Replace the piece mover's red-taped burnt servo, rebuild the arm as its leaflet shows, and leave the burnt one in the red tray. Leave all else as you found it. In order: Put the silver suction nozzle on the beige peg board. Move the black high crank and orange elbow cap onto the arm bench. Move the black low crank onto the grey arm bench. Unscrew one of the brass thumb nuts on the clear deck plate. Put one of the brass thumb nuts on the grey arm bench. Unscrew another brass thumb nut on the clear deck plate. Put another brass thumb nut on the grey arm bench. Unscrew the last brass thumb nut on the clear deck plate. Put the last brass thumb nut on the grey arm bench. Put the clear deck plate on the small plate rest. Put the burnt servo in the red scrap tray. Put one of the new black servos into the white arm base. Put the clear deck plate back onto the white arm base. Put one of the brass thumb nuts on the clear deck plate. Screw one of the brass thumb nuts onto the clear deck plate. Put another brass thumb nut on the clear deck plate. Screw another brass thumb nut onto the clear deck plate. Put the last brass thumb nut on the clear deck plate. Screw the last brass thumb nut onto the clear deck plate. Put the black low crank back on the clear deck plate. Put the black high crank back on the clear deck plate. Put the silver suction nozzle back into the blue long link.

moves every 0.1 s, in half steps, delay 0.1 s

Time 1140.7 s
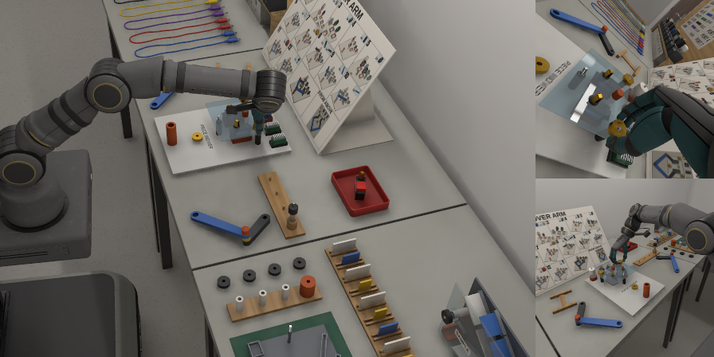C544 R498766564501600500494500600024t513521605i518557605m504557606e424718536

Rt500499500i500499500m500494500
Rt500505499i500497499m500498499
Rt500512497i500493498m500497498
Rt501515496i500492498
Rt501513497m500496498
Ri499492498m500495498
hold
Rt500513496
Ri500491497
Rt500514496
hold
R502498498500506500500
R502498500500522500500t501515496
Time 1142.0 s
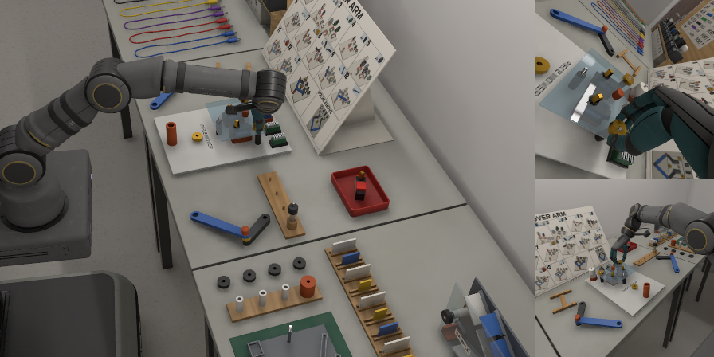C544 R498766564501600500494500600019t513523604i518555605m503553605e424718536

R502498500502538500500i499490497
R502498500502552500500
R502498500502560500500t501516495m500495498
R502498500500566500500t501517495i499489497
